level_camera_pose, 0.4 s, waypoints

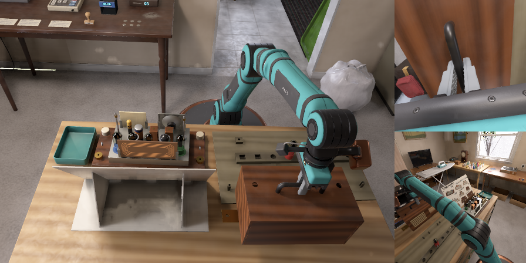R 317 718 498, 0 100 0, -3 0 100, 12. Camera 954, 4 72 69, 100 -5 0
R579679375500600500497500600012

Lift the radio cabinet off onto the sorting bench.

R579697372500600500497500600000
